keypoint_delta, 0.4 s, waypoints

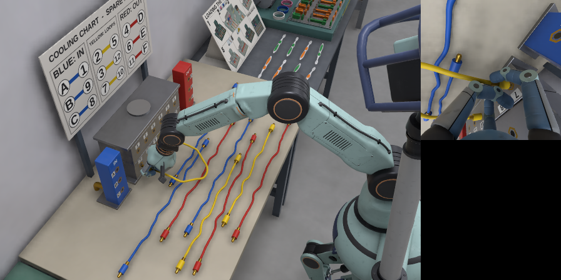R -195 1104 915, -32 93 15, -85 -36 39, 16, tips 0 28 102, 10 1 131, -10 1 131. Base. Camera 2014, -1 72 69, 100 1 0

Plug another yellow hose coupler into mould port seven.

R496505508487494505512505493t500500499i486499492m514499492 B500500500
